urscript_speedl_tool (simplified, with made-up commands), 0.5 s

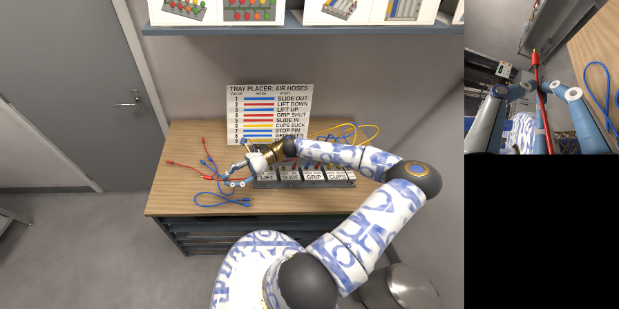R -18 549 349, -88 26 -40, 24 97 10, 7, tips 0 -16 147, 7 4 147, -9 5 147. Base. Head 0 50. Camera 736, 0 77 64, 100 0 0

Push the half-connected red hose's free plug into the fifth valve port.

speedl(in_tool([0.001, 0.001, 0.000, 0.00, 0.01, 0.01]), a=5)
rq_move(246)
set_thumb([0.000, 0.000, 0.000])
set_index([0.000, 0.000, 0.000])
set_middle([0.000, 0.000, 0.000])
set_base([0.000, 0.000, 0.000])
set_head([0.00, 0.00])
